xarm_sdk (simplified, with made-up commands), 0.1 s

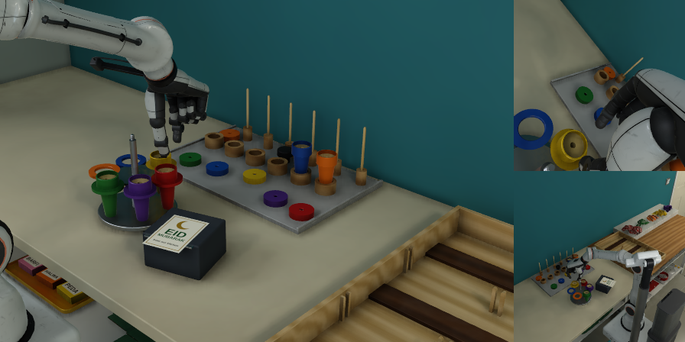R 576 101 143, 1 1 -100, 89 45 2, 30, tips 22 31 176, 22 101 177, 9 63 94, -14 60 81, -32 59 74. Base. Camera -351 -1011 779, 66 61 -44, 68 -73 0
arm.set_servo_cartesian([575.8, 100.8, 143.1, 179.0, -0.2, 116.6])
arm.set_gripper_position(190)
arm.move_thumb(21.8, 30.5, 176.0)
arm.move_index(21.7, 101.3, 177.5)
arm.move_middle(9.3, 63.2, 94.2)
arm.move_ring(-14.5, 59.7, 81.2)
arm.move_little(-31.8, 58.5, 73.7)
base.move(0.0, 0.0, 0.0)

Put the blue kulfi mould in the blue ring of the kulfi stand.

arm.set_servo_cartesian([617.6, 75.4, 148.1, 178.6, 0.6, 116.6])
arm.set_gripper_position(197)
arm.move_thumb(21.4, 30.0, 176.1)
arm.move_index(21.7, 102.5, 177.5)
arm.move_middle(8.8, 62.8, 102.4)
arm.move_ring(-14.6, 57.8, 87.6)
arm.move_little(-30.6, 56.3, 80.0)
base.move(-0.1, 0.1, 0.0)
